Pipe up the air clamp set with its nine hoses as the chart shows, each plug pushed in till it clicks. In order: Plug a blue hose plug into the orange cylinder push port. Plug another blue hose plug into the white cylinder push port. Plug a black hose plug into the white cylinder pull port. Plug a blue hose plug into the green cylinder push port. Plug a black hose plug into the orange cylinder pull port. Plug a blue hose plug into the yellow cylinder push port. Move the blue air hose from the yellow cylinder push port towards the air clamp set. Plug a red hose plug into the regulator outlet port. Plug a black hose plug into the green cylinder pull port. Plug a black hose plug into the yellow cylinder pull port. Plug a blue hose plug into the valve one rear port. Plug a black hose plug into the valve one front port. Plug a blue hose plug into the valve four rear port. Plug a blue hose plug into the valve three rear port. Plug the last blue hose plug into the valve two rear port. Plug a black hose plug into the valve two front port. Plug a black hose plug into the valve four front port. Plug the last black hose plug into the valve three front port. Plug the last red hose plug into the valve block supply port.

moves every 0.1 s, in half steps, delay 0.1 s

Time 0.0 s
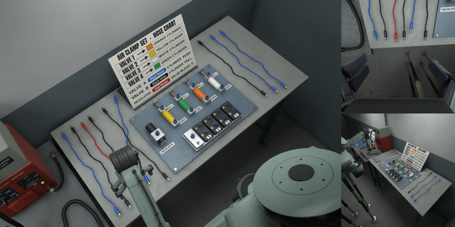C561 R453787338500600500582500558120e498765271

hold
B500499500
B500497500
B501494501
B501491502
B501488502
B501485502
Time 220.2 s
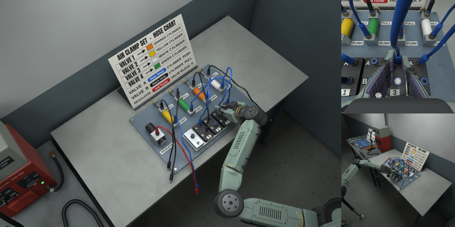C561 R542824437455569557578500562013e536789319

R498522502e500502500
R500522500
R500526502
R500530502
R498502502496500498500
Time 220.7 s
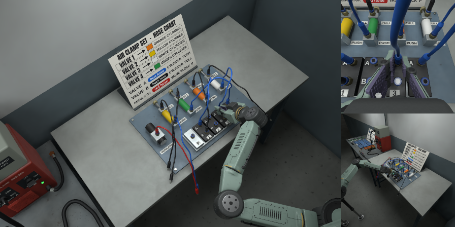C561 R542825437454568558578500563013e536790319

hold
R500502502498500498500
R500502500
hold
hold
R500500500498500498500
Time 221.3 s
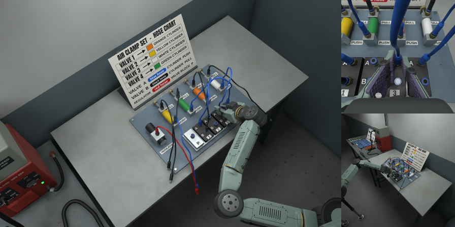C561 R542825437455569557578500563013e536790319

R500498500
hold
hold
hold
R500498500500500500515
R500498500500500500512
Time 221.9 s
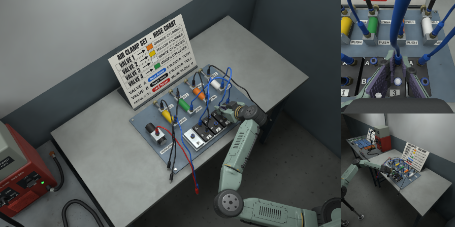C561 R542825437455570556578500563013e536790319

hold
hold
R502498498
R512482486
R524464472
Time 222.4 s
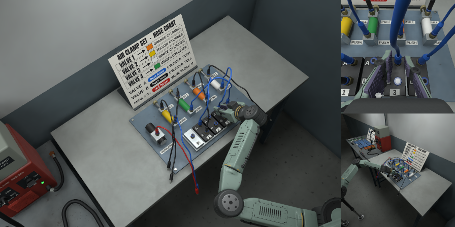C561 R542824437455570556578500562026e536789319

R535446456498498500500e502464476
R545438443498496498500e506454476
R555436435494488496500e508446484
R559444429490480496506e512444500
R553462421488474494500e514448502
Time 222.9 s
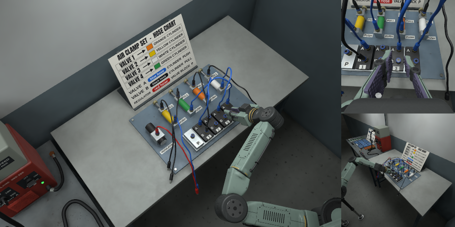C561 R552810424454571553575500566026e537780314

R543480411486472494500e512458494
R517504402486470494500e506476476
R491524394484468496500e499490458
R471538398486468496500e499496448
R461542402486468496500e509476436
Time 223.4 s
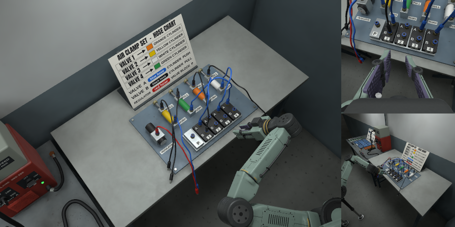C561 R558808398445578530555506583032e538772308

R455548405486468498500e511476434
R451550409486468498500e507492442
R449558417486468498500e501510454
R449564425486468500500e500516466
R449574439488468502500e496522482
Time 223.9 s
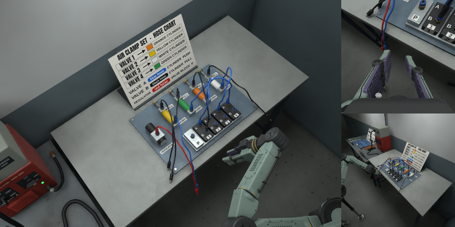C561 R546820376441581507532515594032e539770292

R449582455488468504500e490526502
R450592475488470504500e492512530
R452596495488472504500e493502552
R452594501490476506500e489520554
R452590499494480506500e486538540
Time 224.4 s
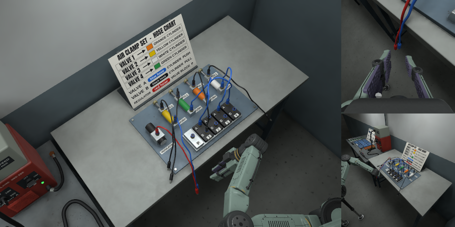C561 R531845366441578479501527596032e538774295

R452580491498488502500
R460560488500496500500
R478530492
hold
R500500502
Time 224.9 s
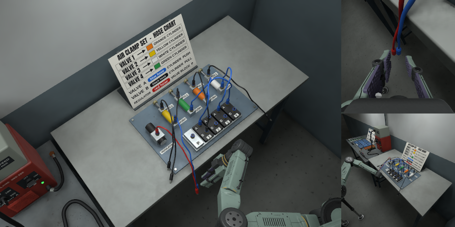C561 R522861364441576473494529596032e535782299

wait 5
R500498500
hold
hold
hold
R492512496
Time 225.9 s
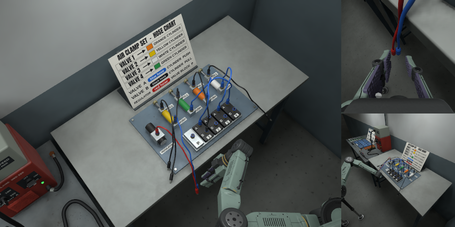C561 R522860364441576474494528596032e535782299

R482524492
R478532490
R478530490500500498500
R480526490e500506496
R484522492
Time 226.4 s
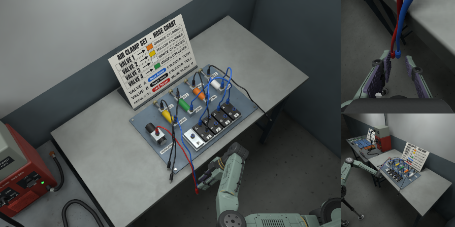C561 R519865363441576473494529596032e535786297

R488516494
R492512496
R494506496
R498502498
hold
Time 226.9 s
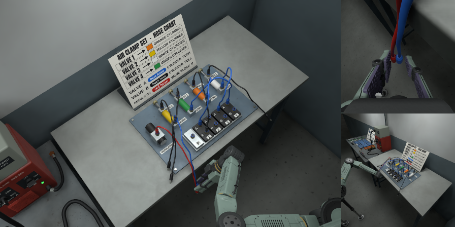C561 R515870361442577473494529596032e535787296

R500500500500500500468
hold
hold
hold
hold
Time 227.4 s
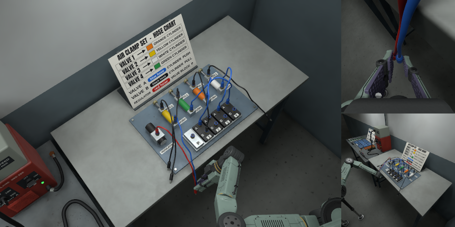C561 R515870361442577473494529596021e535787296

hold
hold
hold
hold
hold
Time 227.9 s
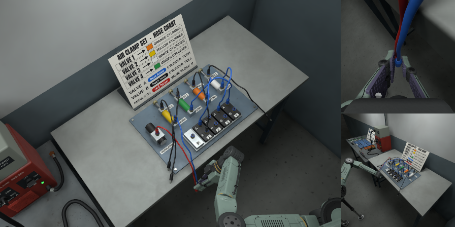C561 R515870361442577473494529596014e535787296

R508476494
R516450488
R522420486502502500500e514450470
R522406492502506498500e518440466
R518398500504512496500e524436460
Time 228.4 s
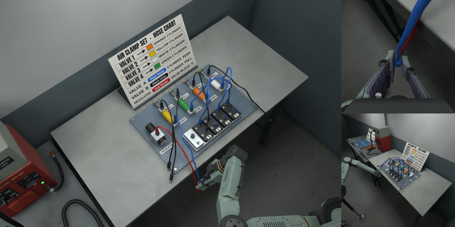C561 R518860359441577475495528596014e536781292

R514394506506518496500e527440452
R512390512508522496500e531444450
R512392518508524496500e521476454
R510396526508524498500e510502462
R510398534510526498500e510496476
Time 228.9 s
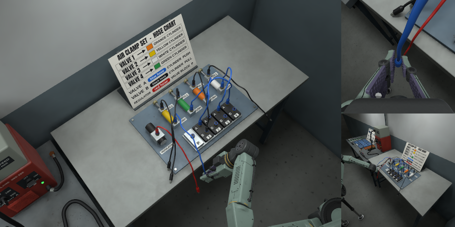C561 R522832361441580489512522597014e543767280

R511400544510526498500e510484492
R513402552508526498500e508478506
R513410562508524500500e502480518
R513414570510524502500e496486530
R517420580512526502500e481512546
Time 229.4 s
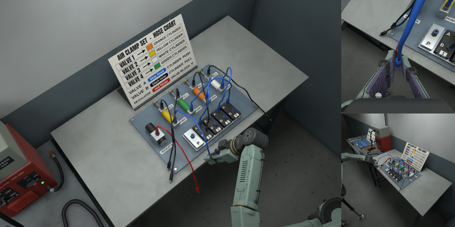C561 R525806373443581509534514593014e545764278

R519430582510526502500e479516552
R525444588510526502500e487504558
R533458592510526502500e493494558
R543478599512526504500e493498560
R543500599512526504500e491508558
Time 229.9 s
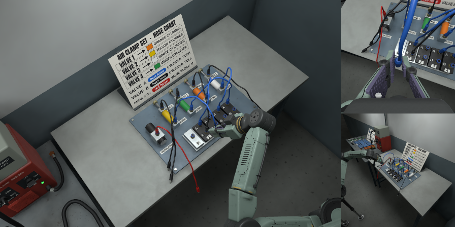C561 R531790392446580527553507584014e541764293

R523526596512526504500e487526550
R501546594512526506500e483542542
R479564582512524506500e480556524
R467578568512522506500e480564512
R467586548510516504500e482566504
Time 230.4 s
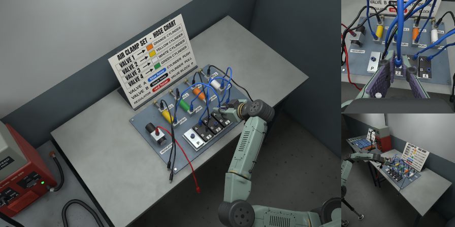C561 R536796420452574548572502569014e538771306

R472590532506510502500e486558504
R484578516e490546500
R494560506e494532500
R498536500
hold
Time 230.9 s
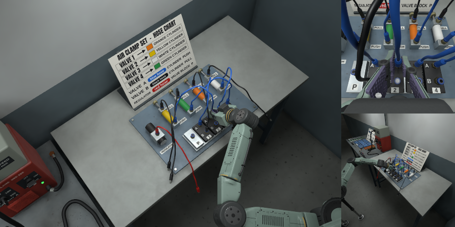C561 R531816428455570555578500563014e535784308

hold
hold
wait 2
R498502500502500502500
R498504502506500506500
R496506502510500510500
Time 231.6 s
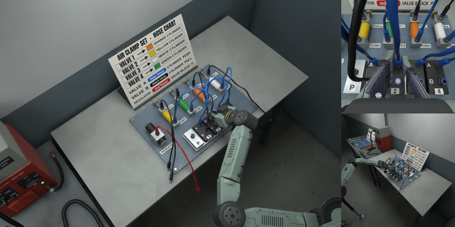C561 R531818428455570555578500563014e535786307

R496508504512500510500
R498508502510502508500
R500510500
R500510500
R500510500
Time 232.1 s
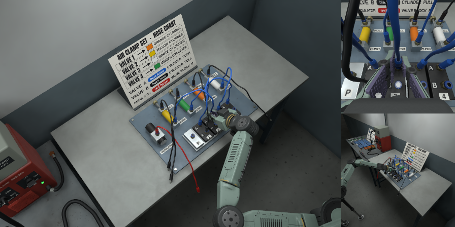C561 R530820429451562561578500562014e534790305

R500512500
R500514500
R500516500
R502518498
R502516498e500498500
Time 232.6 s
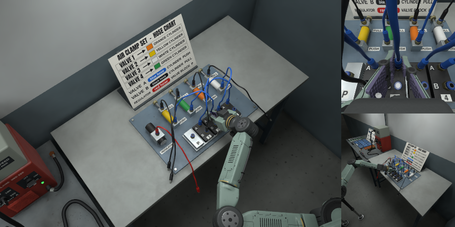C561 R530822429451561562578500562014e534791305

R502518498
R502518498
R500522498
R500526498
R500528498
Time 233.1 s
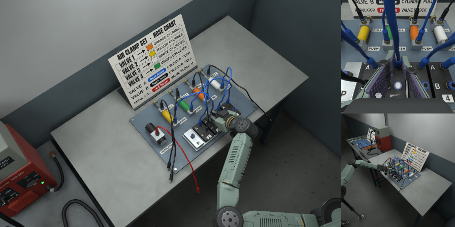C561 R530823429450560562578500562014e534791305

R500502500498500498500
hold
hold
hold
hold
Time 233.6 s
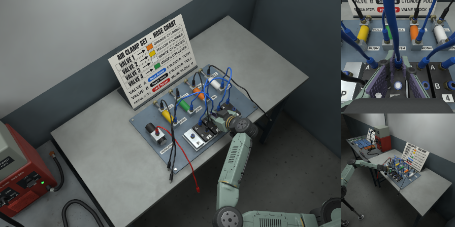C561 R530823429451561562578500562014e534792305

hold
R502498498498498498500
R502496498
hold
hold
R500498500
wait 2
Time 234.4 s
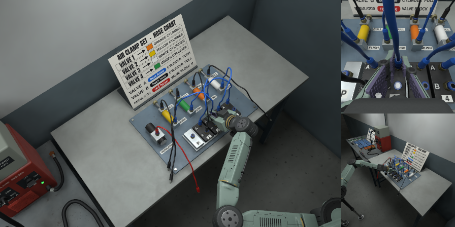C561 R530823429451562561578500563014e534791305

hold
R500498498500500500514
R500498498500500500508
hold
R500502500
R500500500
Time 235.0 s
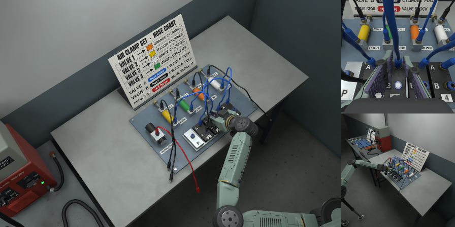C561 R530823429451562561578500563022e534791305

R502496500
R502492498500500500478
hold
hold
hold
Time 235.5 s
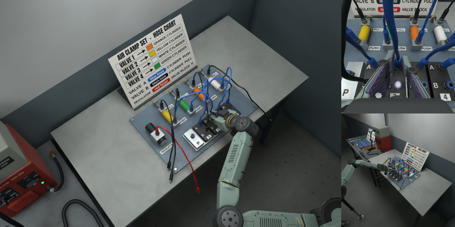C561 R530822429451562561578500563015e534791305

hold
hold
hold
hold
hold
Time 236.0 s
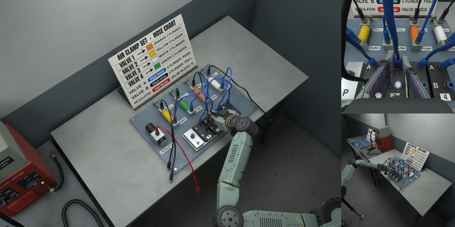C561 R530822429451562561578500563014e534791305

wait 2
R500506500
R500510500
R500512500
R500516500
R500520500
R498524500
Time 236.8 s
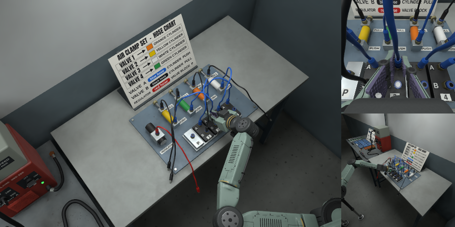C561 R530822429450561562578500563014e534791305

R498526500
R498526500
R500526500
R500530500
R498504502498500500500
